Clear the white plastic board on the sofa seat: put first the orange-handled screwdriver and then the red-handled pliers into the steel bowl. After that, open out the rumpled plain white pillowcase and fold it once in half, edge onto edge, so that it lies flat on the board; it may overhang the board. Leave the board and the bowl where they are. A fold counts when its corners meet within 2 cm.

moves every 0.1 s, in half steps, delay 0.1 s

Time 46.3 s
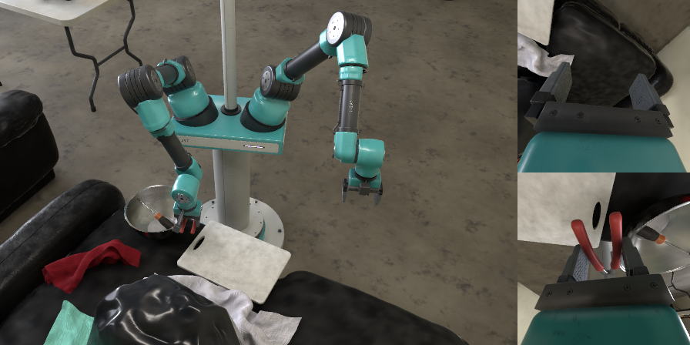C543 R439848543498599512400497509054 L586788517500600500599500488094

R463500517501496504500
R438500529501492504500
R418502540502490506500
R407504545500488507500
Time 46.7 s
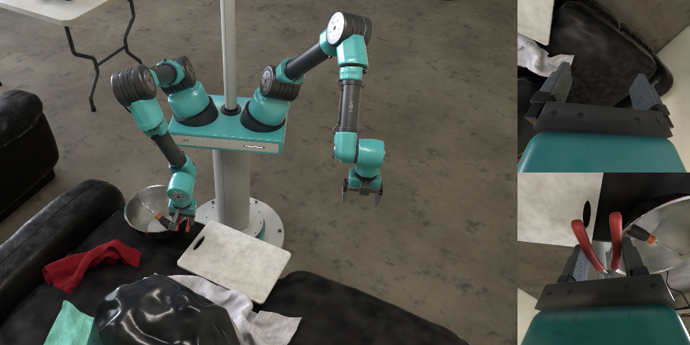C543 R429848547494599512400494504054 L586788517500600500599500488094

R404506547501488509500
R410512545501490509500
R423522539500490507500
R447540525501494504500
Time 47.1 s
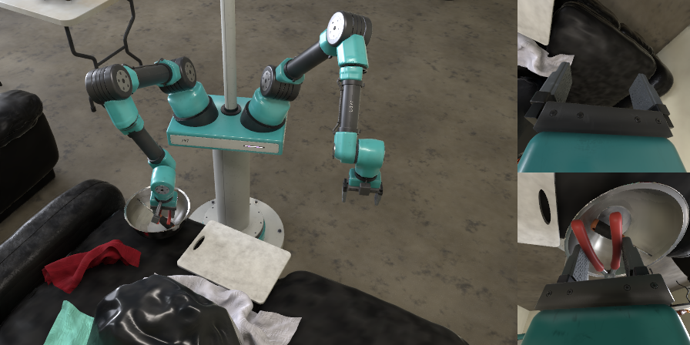C543 R409850557487598512401488496054 L586788517500600500599500488094

R471556514501496502500
R492560506
R498558504
R500548500
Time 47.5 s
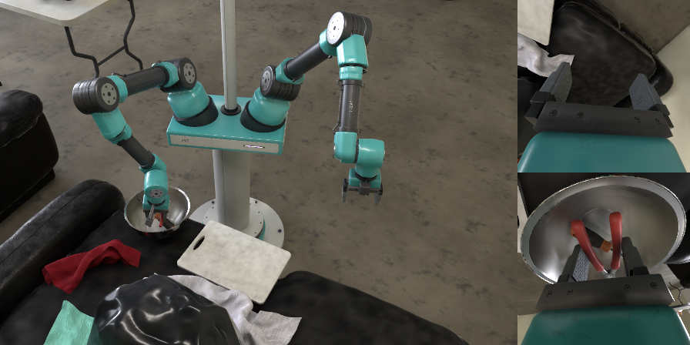C543 R404862560485598512401486493054 L586788517500600500599500488094

R500540500500500500512
R502524499
hold
hold
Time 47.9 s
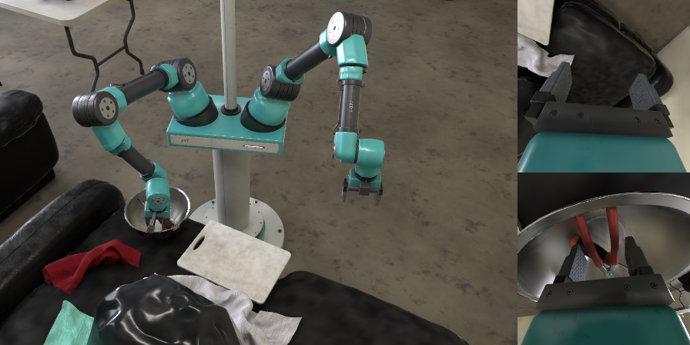C543 R404869560485598511401486493066 L586788517500600500599500488094

hold
hold
R498482501
R499462503
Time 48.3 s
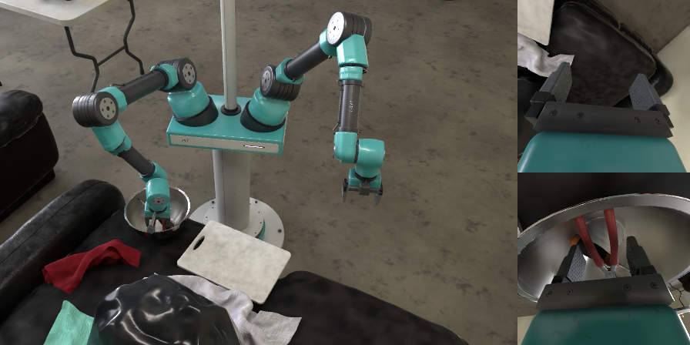C543 R404868560485598512401486493066 L586788517500600500599500488094

R501436502
R503418498500498500500
R509412484502484499500
R518424466502466496497
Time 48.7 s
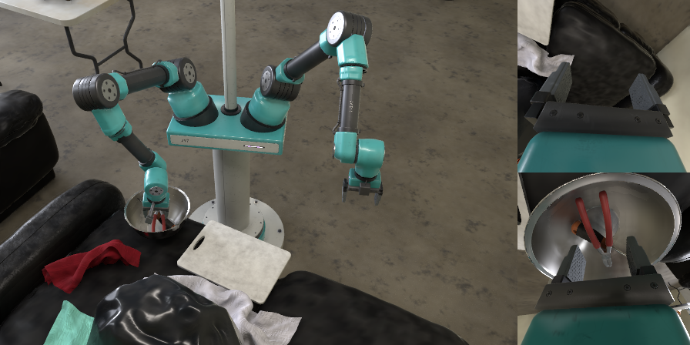C543 R404852559485598511402487488066 L586788517500600500599500488094

R532452443501446494500
R538480424502432492500
R543494416501424490500
R543496416501422490500
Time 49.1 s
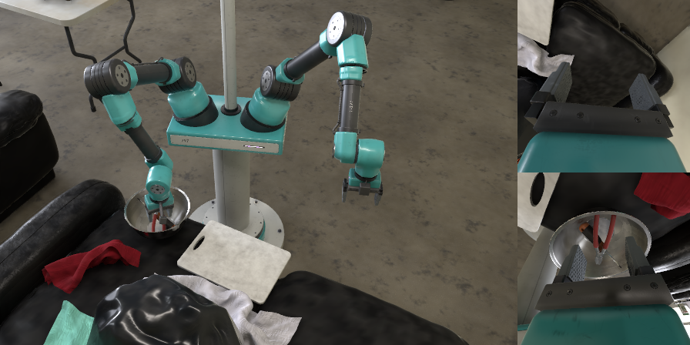C543 R412845544488599505417493444063 L586788517500600500599500488094

R542498419502424492500
R540498423502428492500
R538500427502432492497
R536502428502436492500
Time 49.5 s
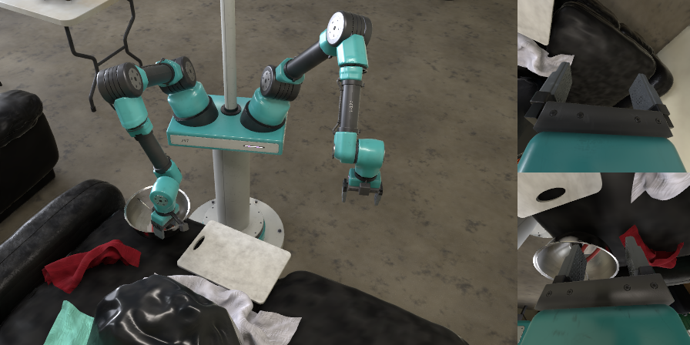C543 R421844527493600501458498409060 L586788517500600500599500488094

R532508433500440493500
R529526428500440493500
R525546426500442493500
R513564433501454494500
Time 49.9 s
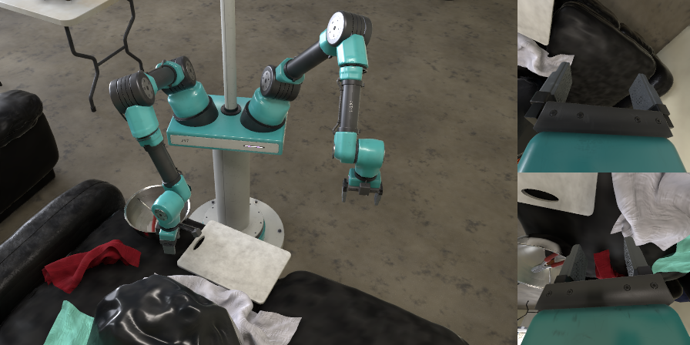C543 R428850512498600500501500400060 L586788517500600500599500488094

R502574446501470497500
R496568464500486500500
R492550481
R494528492
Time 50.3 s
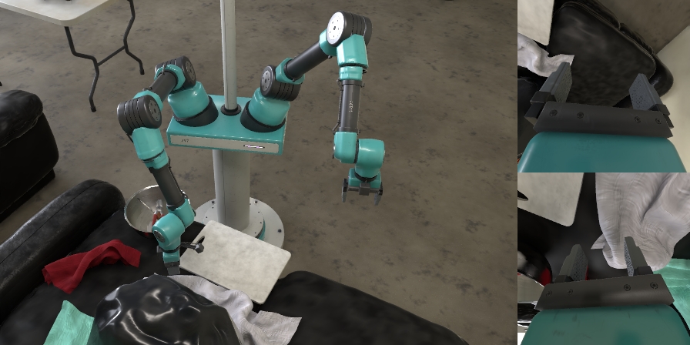C543 R428864503500600501515501401060 L586788517500600500599500488094

hold
hold
hold
R499516498499500498497
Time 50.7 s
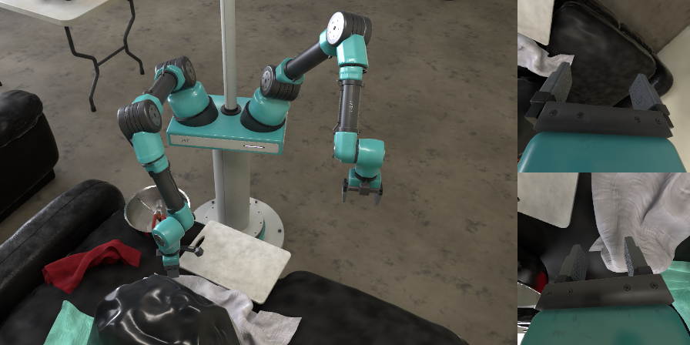C543 R428865503500600500515500401060 L586788517500600500599500488094

R501532497499500498495
R501550497
R501558497
R501562497
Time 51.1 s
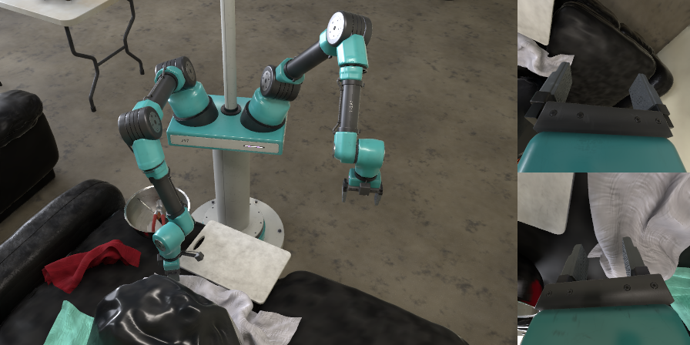C543 R427874502500600500515500401055 L586788517500600500599500488094

R501558497
R500548500
R500536500
R500518500
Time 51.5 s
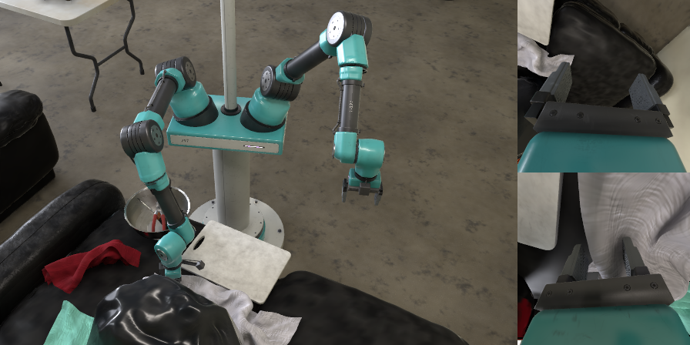C543 R428885502500600500514500401055 L586788517500600500599500488094

R500506500
hold
R500500500500500500486
hold
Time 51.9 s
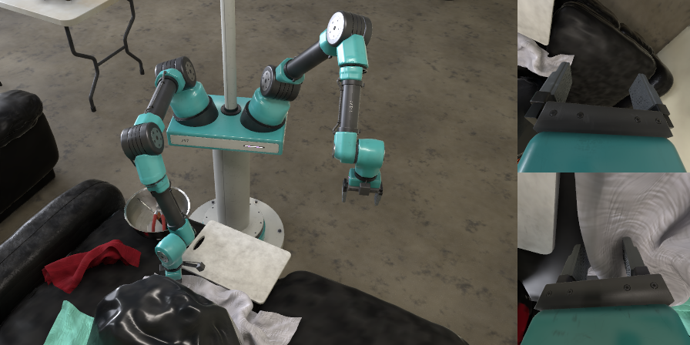C543 R428886502500600500514500401049 L586788517500600500599500488094

hold
hold
R500502500500500500490
R500502500500500500490
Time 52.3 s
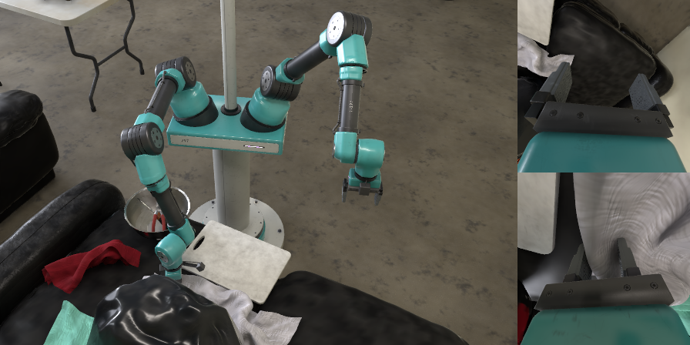C543 R428886502500600500514500401033 L586788517500600500599500488094

R500502500500500500495
hold
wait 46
R500500500500500500490
R500500500500500500490
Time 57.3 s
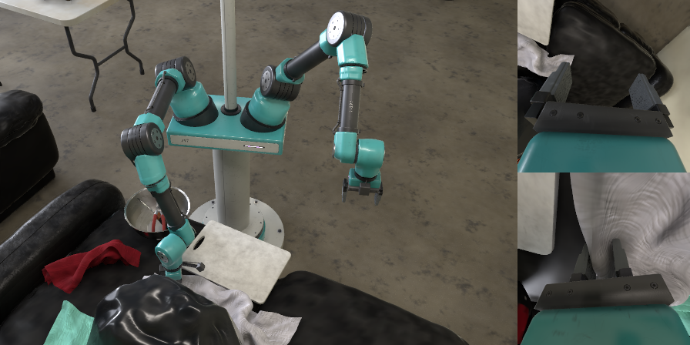C543 R428886502500600500514500401028 L586788517500600500599500488094

R500500500500500500490
R500502500500500500495
hold
hold
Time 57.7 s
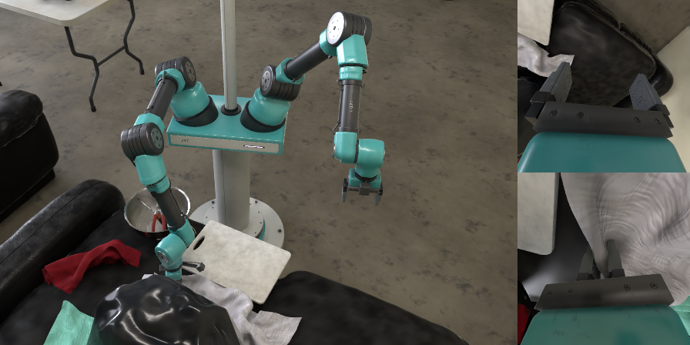C543 R428887502500600500514500401015 L586788517500600500599500488094

R500500500500500500493
R500500500500500500493
R500500500500500500494
R500500500500500500494
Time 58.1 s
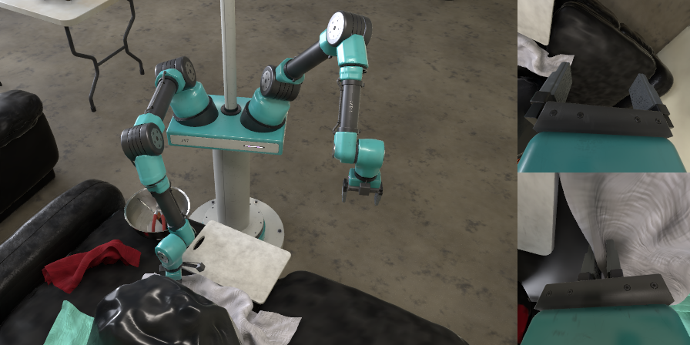C543 R428887502500600500515500401012 L586788517500600500599500488094

R500500500500500500495
R500502500500500500495
R500502500500500500495
hold
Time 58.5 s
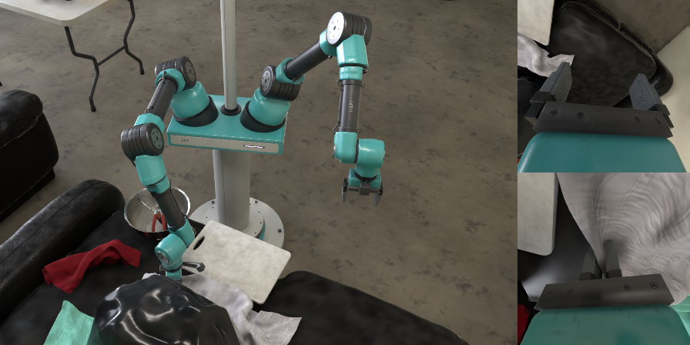C543 R428887502500600500515500401010 L586788517500600500599500488094

hold
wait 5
R509484499
R519466497
R533442495
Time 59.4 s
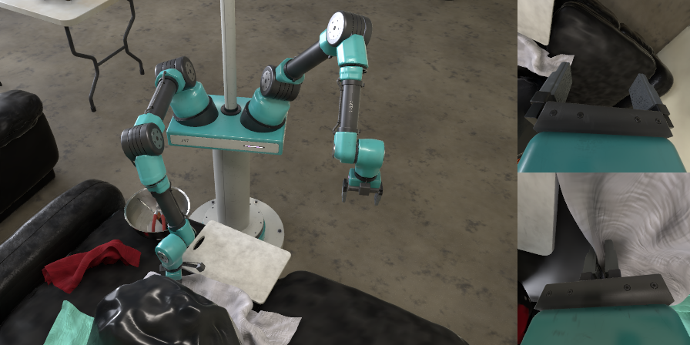C543 R429884502500600500515500401008 L586788517500600500599500488094

R544424495
R552410495
R554406495
R551406497501502502500
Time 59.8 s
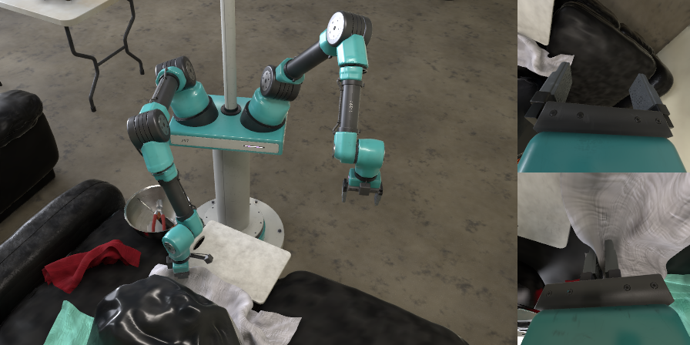C543 R439867501500600499515499401008 L586788517500600500599500488094

R551404497501504502500
R546402501502506499500
R543402503502508499500 L498500501498502501500
R539400505500510500500 L485496503496508505500
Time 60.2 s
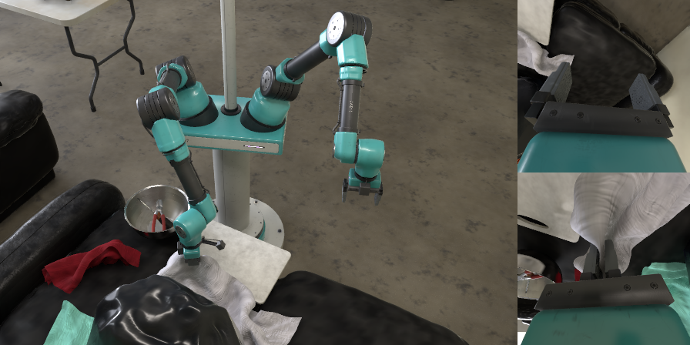C543 R449846501500600500511500401008 L586788517500600500599500488094

R534398508500512500500 L470490505492518513494
R529396512500516500500 L447482511487532523500
R528396513500518500500 L432478516481544529490
R528394513500518500500 L420474520477550534500
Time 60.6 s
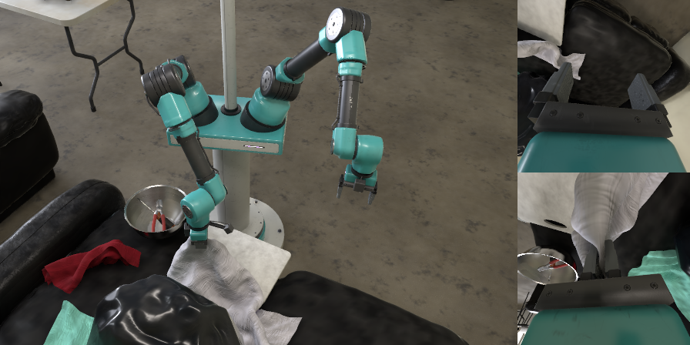C543 R457824503500600499501499400008 L578785519487599494595510470084

R526394514501520502500 L415470520477554537495
R524396515501520502500 L413470521475554538500
R524396515500522500500 L415468523475554538496
R524396515500526500500 L415468523478554539500
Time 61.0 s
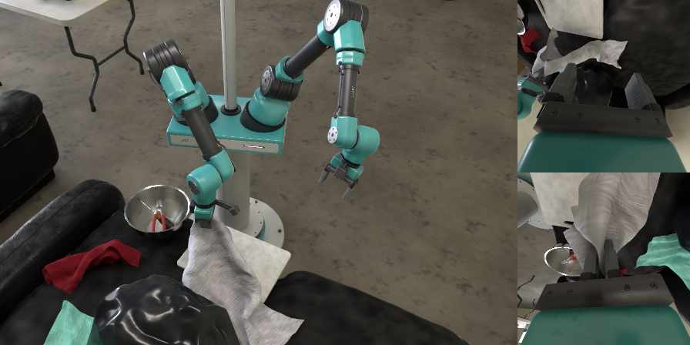C543 R462801506499600500486500401008 L559779524458590487571524434075

R522396514502530499500 L415468523478556539495
R522394514500534500500 L414468526476556540500
R520394513500540500500 L415468528476556540496
R520392513500546500500 L416468529476554540500
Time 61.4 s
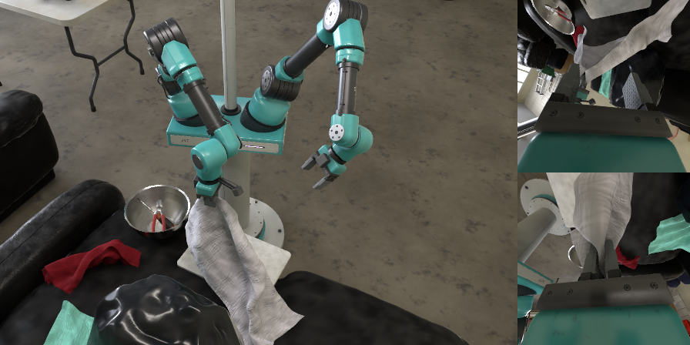C543 R467778510500600500462500407008 L541772529431572496531524408066

R518394512500550500500 L418468528475554538496
R518394512500554500500 L422468528477552537500
R517396511500558500500 L429472528480548535500
R517392511500564500500 L445480522484538527500
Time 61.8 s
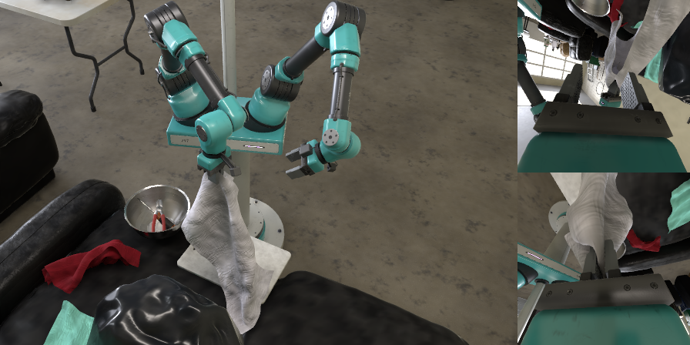C543 R471758512500600500434500425008 L526766534417555512493511401062

R515392512500568500500 L462486515491526518500
R514398510500570500500 L481492508494514509500
R512406507500568500500 L494498502498504504497
R509424506500556500500 L500500500500500500497
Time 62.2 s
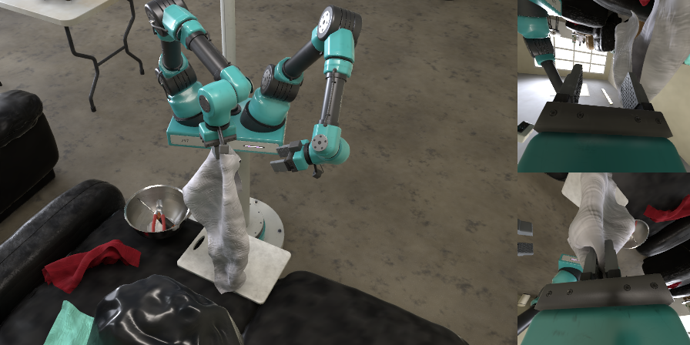C543 R474735515500600500406500466008 L517763537414544525472500404062

R506450506500538500500
R502476503500520500500
R500494500
hold
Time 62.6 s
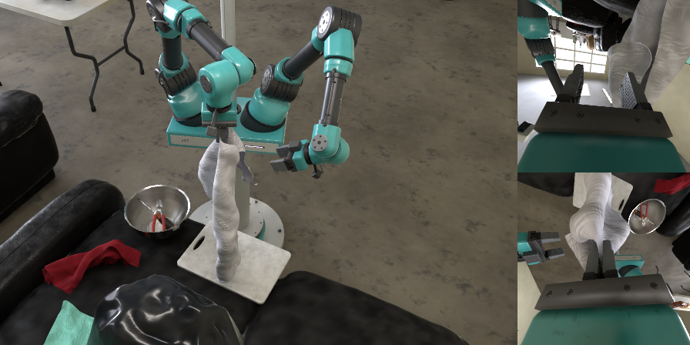C543 R475723516500600500400500496003 L517763537414544525472500404059

hold
hold
hold
hold
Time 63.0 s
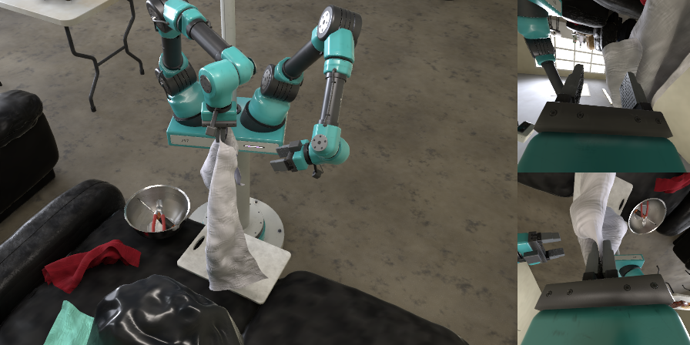C543 R475723516500600500400500496003 L517763537414544525472500404059

hold
hold
hold
hold
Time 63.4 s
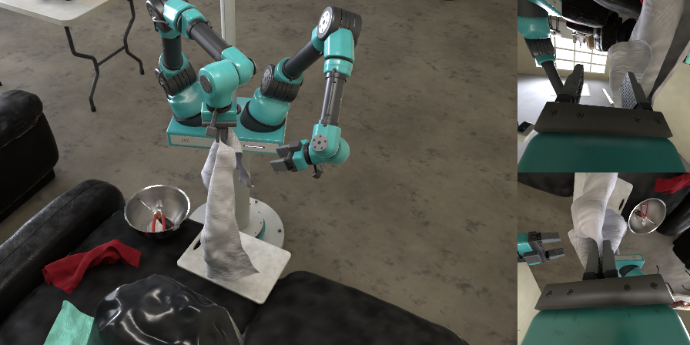C543 R475723516500600500400500496003 L517763537414544525472500404059

hold
hold
hold
hold
